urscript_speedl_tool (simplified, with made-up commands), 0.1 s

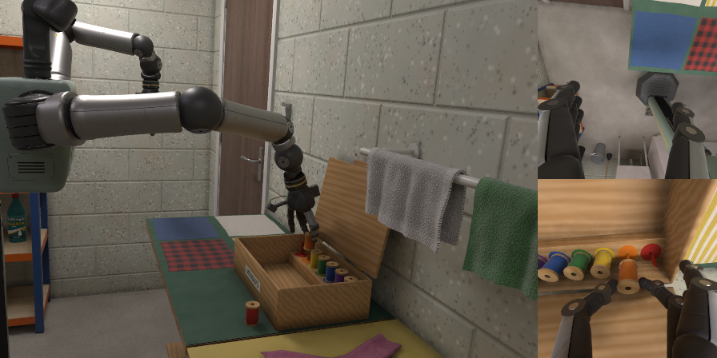R 140 403 1244, 33 94 12, -34 0 94, 27, tips 0 -22 145, 23 79 144, 0 23 146, -23 89 140. L -426 186 1710, 0 100 0, 33 0 -94, 126, tips 0 76 145, 23 -74 147, 0 -74 147, -23 -74 147. Base. Camera 527, 1 20 98, 100 -6 0

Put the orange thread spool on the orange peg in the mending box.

right: speedl(in_tool([0.008, 0.003, 0.018, 0.00, 0.00, 0.00]), a=5)
right: rq_move(231)
right: set_thumb([0.000, 0.000, 0.000])
right: set_index([0.000, 0.000, 0.000])
right: set_middle([0.000, 0.000, 0.000])
right: set_ring([0.000, 0.000, 0.000])
left: speedl(in_tool([0.000, 0.000, 0.000, 0.00, 0.00, 0.00]), a=5)
left: rq_move(0)
left: set_thumb([0.000, 0.000, 0.000])
left: set_index([0.000, 0.000, 0.000])
left: set_middle([0.000, 0.000, 0.000])
left: set_ring([0.000, 0.000, 0.000])
set_base([0.000, 0.000, 0.00])
